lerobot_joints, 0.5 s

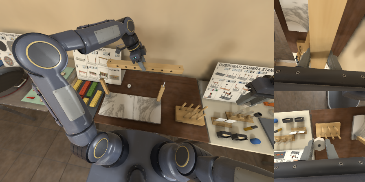R joints 12 -12 -3 96 -20 90 -17, 292 -390 373, 0 0 -100, -1 100 0, 31. L joints -9 28 15 80 -2 70 -67, 492 39 326, 1 -43 -90, 100 1 1, 40. Torso joints 530. Base. Camera 43 10 731, 55 9 -83, 16 -99 0
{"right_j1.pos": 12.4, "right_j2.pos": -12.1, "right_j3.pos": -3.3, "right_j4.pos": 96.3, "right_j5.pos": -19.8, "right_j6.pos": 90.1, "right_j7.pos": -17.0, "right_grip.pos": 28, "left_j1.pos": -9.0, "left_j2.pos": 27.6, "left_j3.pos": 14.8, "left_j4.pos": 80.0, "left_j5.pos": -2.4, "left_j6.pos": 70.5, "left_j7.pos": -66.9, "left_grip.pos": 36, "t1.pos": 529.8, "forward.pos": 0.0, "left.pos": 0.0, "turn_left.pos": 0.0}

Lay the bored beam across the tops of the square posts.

{"right_j1.pos": 12.4, "right_j2.pos": -11.9, "right_j3.pos": -3.2, "right_j4.pos": 96.2, "right_j5.pos": -19.9, "right_j6.pos": 90.1, "right_j7.pos": -16.9, "right_grip.pos": 17, "left_j1.pos": -1.8, "left_j2.pos": 14.6, "left_j3.pos": 14.6, "left_j4.pos": 90.9, "left_j5.pos": 1.4, "left_j6.pos": 73.3, "left_j7.pos": -74.2, "left_grip.pos": 26, "t1.pos": 529.9, "forward.pos": 0.0, "left.pos": 0.1, "turn_left.pos": 0.0}
